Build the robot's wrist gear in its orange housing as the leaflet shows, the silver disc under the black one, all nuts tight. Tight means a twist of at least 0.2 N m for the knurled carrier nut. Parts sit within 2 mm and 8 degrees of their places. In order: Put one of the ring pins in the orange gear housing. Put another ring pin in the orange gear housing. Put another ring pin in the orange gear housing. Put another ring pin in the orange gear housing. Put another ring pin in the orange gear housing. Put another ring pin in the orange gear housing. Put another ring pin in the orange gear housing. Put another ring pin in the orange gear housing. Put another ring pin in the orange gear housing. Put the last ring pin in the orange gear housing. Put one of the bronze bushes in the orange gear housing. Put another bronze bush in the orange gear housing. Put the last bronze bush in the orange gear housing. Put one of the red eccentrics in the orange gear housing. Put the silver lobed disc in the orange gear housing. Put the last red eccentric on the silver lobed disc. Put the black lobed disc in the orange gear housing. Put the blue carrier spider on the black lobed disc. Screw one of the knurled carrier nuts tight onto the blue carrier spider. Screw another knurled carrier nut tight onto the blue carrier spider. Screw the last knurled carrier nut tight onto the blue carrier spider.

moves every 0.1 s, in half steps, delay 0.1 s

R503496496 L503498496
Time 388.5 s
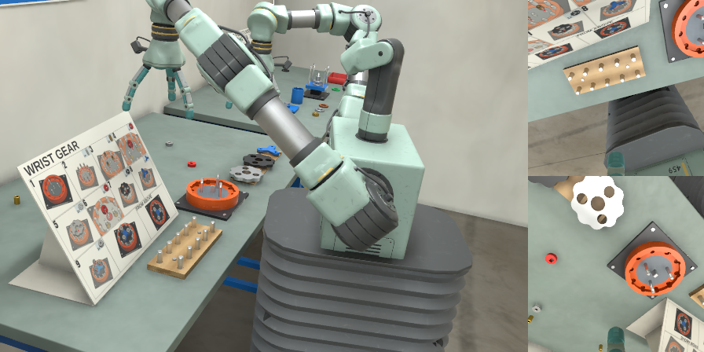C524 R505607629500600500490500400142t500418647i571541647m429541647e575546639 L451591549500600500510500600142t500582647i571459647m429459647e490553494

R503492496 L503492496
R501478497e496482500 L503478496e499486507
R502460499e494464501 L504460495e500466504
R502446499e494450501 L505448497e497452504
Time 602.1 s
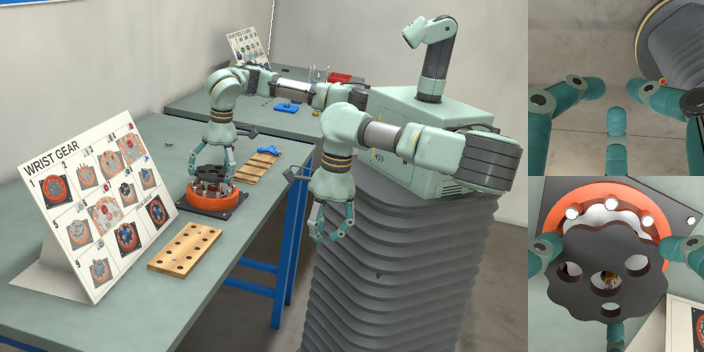C524 R483648590501600500459501409097t500446647i540523646m440534646e498597658 L545636497500600500468500595021t500518646i516491647m484491647e597571450

hold
hold
R502496499
R502500499
R504504498
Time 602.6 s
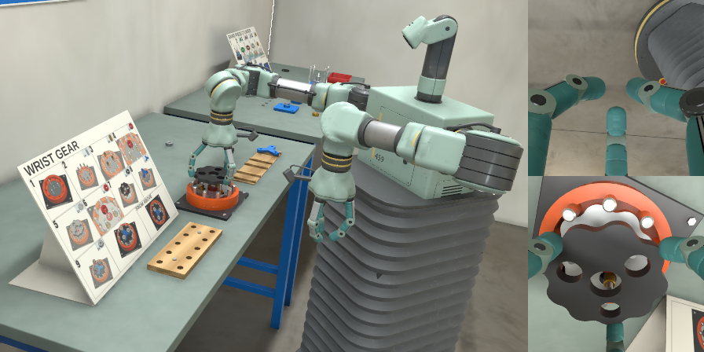C524 R483648590501600500459500409097t500446647i540523646m440533646e498597658 L546636497500600500468500595021t500518646i516491647m484491647e597571450

R504508498
R504508500501498502500
R504508500
R504508500
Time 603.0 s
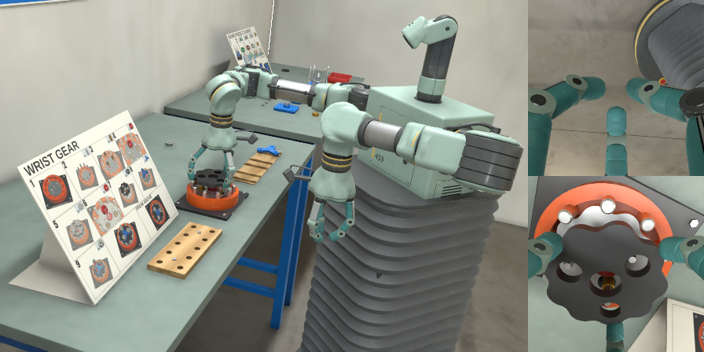C524 R483651589500600500460500408097t500446647i540523646m440533646e498598658 L546636497500600500468500595021t500518646i516491647m484491647e597571450

R503508501
R502508499i473486493
R502508499
R502508499
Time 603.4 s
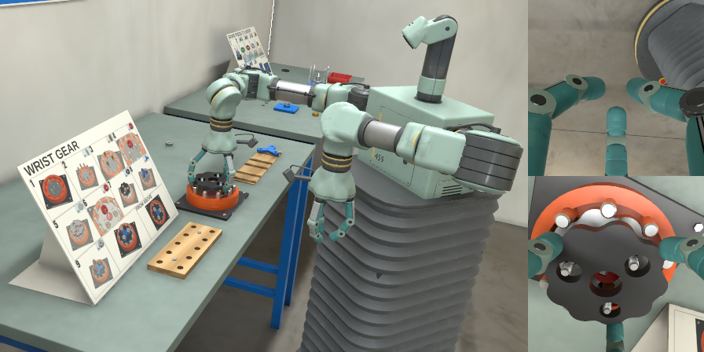C524 R483653589500600500460500408097t500446647i540523646m440533646e498600658 L546636497500600500468500595021t500518646i516491647m484491647e597571450

R503508501
R503508501
R503508501
R503508501
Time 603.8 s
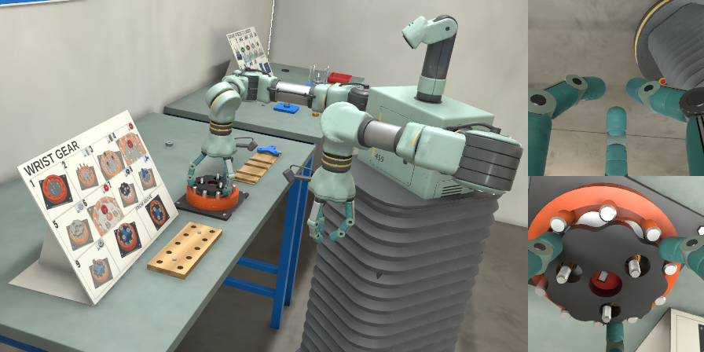C524 R483656589500600500460500408097t500446647i540523646m440533646e498601658 L546636497500600500468500595021t500518646i516491647m484491647e597571450

R503506501
R504504500
R504500498
hold
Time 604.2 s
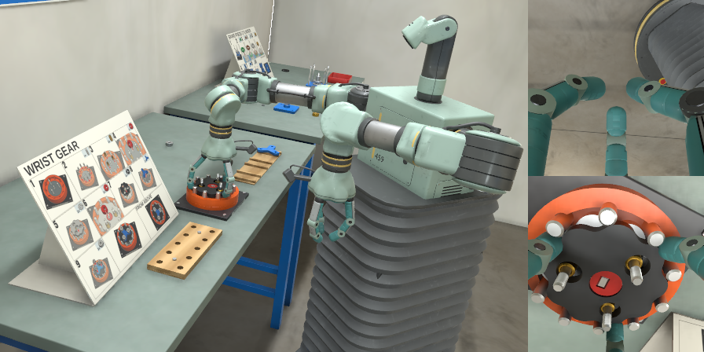C524 R483658589500600500460500408097t500446647i540523646m440533646e498602658 L546636497500600500468500595021t500518646i516491647m484491647e597571450

hold
R503498501t500511500i486493498m516490502
Rt500501500i499500500m500500501
R503498501t500499500i501501500m499501500
Rt500498500i503502500m499501500
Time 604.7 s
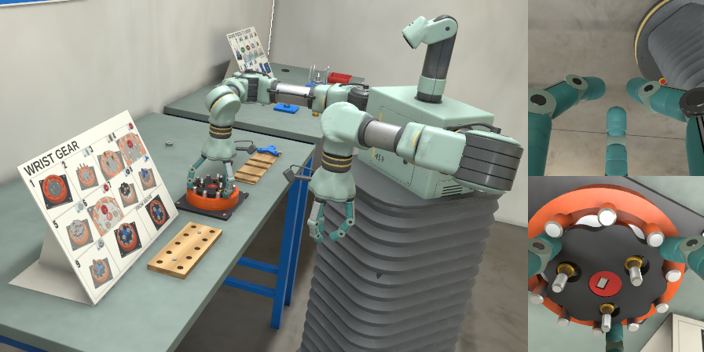C524 R483658589500600500460500408100t500444647i541523646m438534647e498603658 L546636497500600500468500595021t500518646i516491647m484491647e597571450

Rt500497500i503502500m498502500
Rt500491500i511506500m494504500
Rt500484499i526515499m491506500
Rt500484500i530518497m494505500
Rm498502500
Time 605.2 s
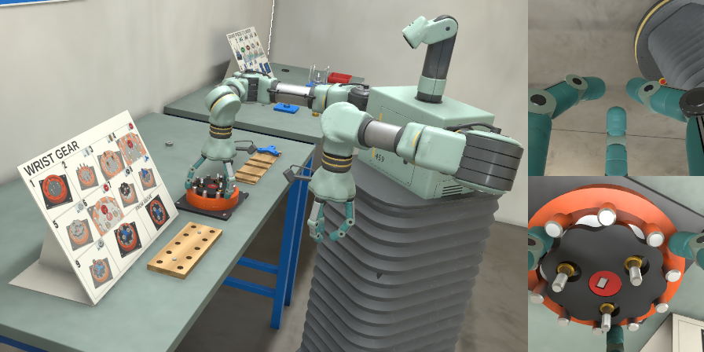C524 R483658589500600500460500408121t500434647i552530647m431539646e498602658 L546636497500600500468500595021t500518646i516491647m484491647e597571450

Rt500493500i505503500
Rt500497500i497498502
Rt500499500i495497502m501499500
R503488501t500501500m503498500
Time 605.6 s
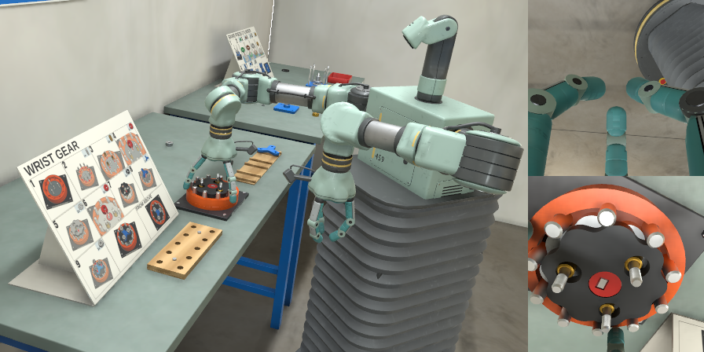C524 R483658589500600500460500408142t500422647i571541646m429541646e498603658 L546636497500600500468500595021t500518646i516491647m484491647e597571450

R502472499m504498500
R502454499
R502442499m501500500
R503446501
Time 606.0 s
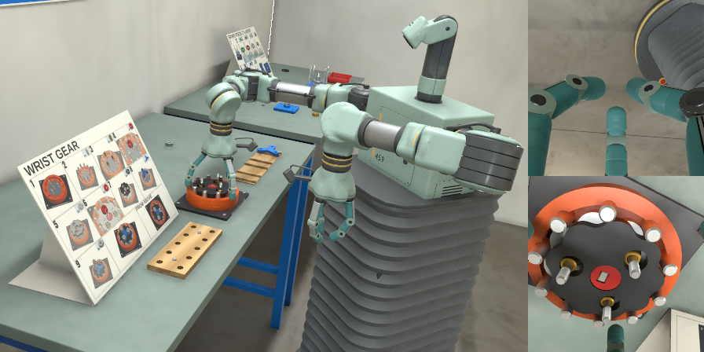C524 R483654589500600500460500408139t500423647i567539646m433538647e498601658 L546636497500600500468500595021t500518646i516491647m484491647e597571450

hold
R503484501
hold
hold
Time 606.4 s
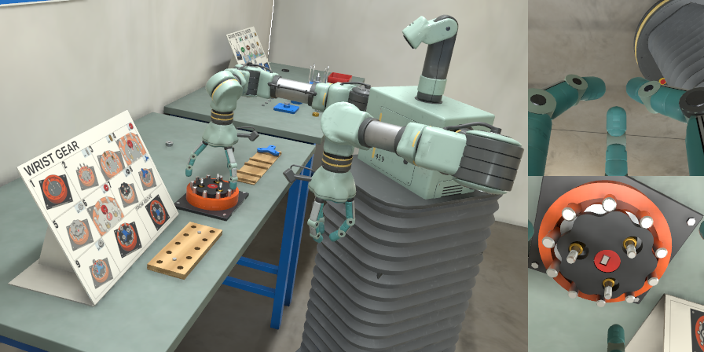C524 R483648589500600500460500408139t500423647i567539646m433539647e498597658 L546636497500600500468500595021t500518646i516491647m484491647e597571450

hold
R512496525500492500500t500508500i493496500m507496500
R522494552500484500500t500511500i489494500m510494500e522490552
R529494578500478500500t500510500i490494500m510494500
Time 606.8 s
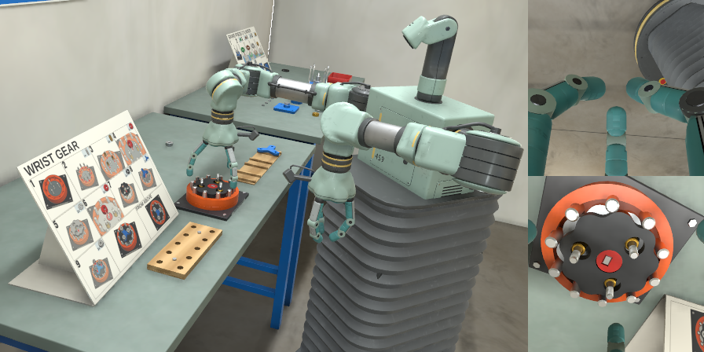C524 R484648591500600501462501408130t500427647i563537647m437536647e498597658 L546636497500600500468500595021t500518646i516491647m484491647e597571450

R531494586500474500500t500507500i490494500m510494500
R532498587500474500500t500505500i490494500m510494500
R532498587500472500500t500504500i490494500m510494500
R531500586500474500500t500506500i490494500m510494500
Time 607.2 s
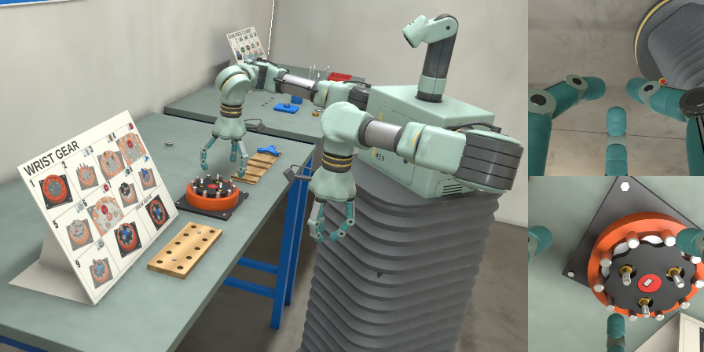C524 R489647606500600500476500403103t500437647i550529647m450529647e505595672 L546636497500600500468500595021t500518646i516491647m484491647e597571450

R533500585500472500500t500507500i490494500m510494500
R533500585500474500500t500509500i490494500m510494500
R533498585502474499500t500509500i490494500m510494500
R531498586502474499500t500509500i490494500m511494500
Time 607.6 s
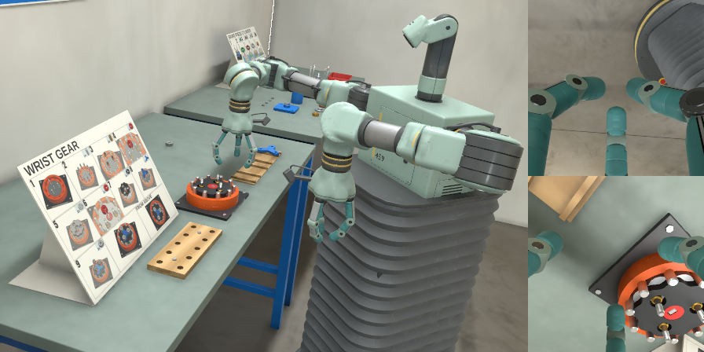C524 R494648621500600500493500400079t500446647i539522647m462522647e515596686 L546636497500600500468500595021t500518646i516491647m484491647e597571450

R531500586502472499500t500509500i489494500m511494500
R532500587500472500500t500512500i495497500m505497500
R534500586500474500500t500512500i495497500m504498500
R534498586500474500500t500513500
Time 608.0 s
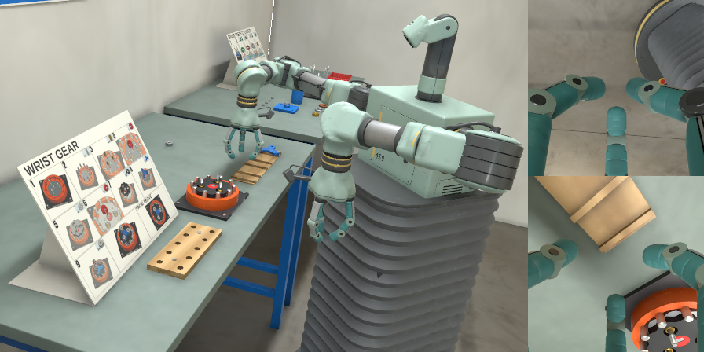C524 R499648636500600500509500400055t500459647i529516647m472516647e528597698 L546636497500600500468500595021t500518646i516491647m484491647e597571450

R533498585502474499500t500505499i492495498m509495498
R533500585502472499500t500504500i499500500m501499500
R531500586502472499500
R533500585500474500500t500502500
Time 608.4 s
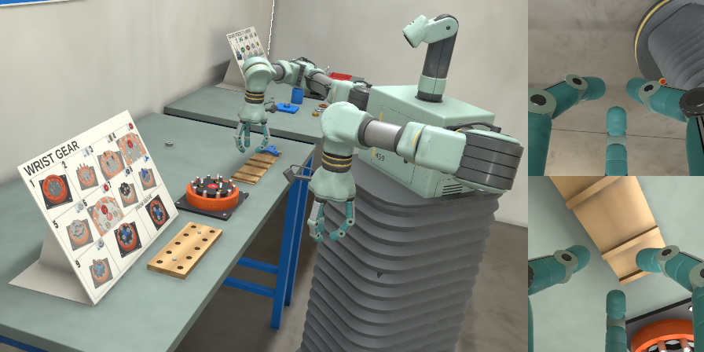C524 R504648651500600500525500403042t500468647i524514646m476514646e543599707 L546636497500600500468500595021t500518646i516491647m484491647e597571450

R531498586500474500500e586510528
R533498585501474502500
R533498585501472502500
R533498585503472501500
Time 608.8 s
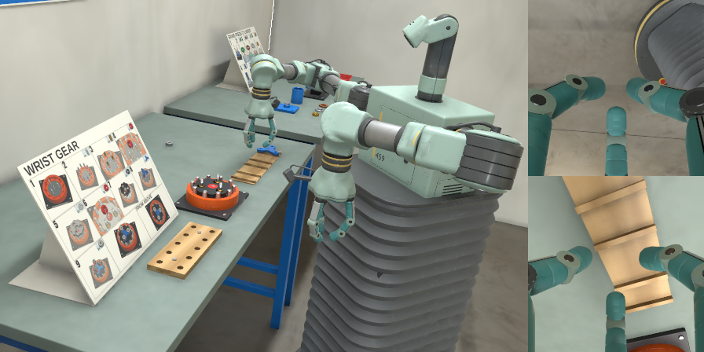C524 R510649666500600500540500408044t500470647i526515647m474515647e559600713 L546636497500600500468500595021t500518646i516491647m484491647e597571450

R531500586502472499500
R531500586502474499500
R533502585500474500500
R533502585500474500500e571490504
